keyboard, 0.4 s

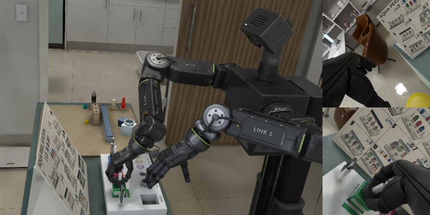R -55 742 1106, 1 100 -1, -96 0 -28, 26, tips 12 20 104, 20 58 105, 6 59 105, -8 36 47, -18 35 43. L 78 547 835, 0 100 0, 98 0 22, 81, tips 13 10 103, 18 -89 104, 3 -90 105, -11 -90 102, -24 -88 86. Base. Camera 836, 4 39 92, 99 -11 0

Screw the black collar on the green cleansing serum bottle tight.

R> e26 x15
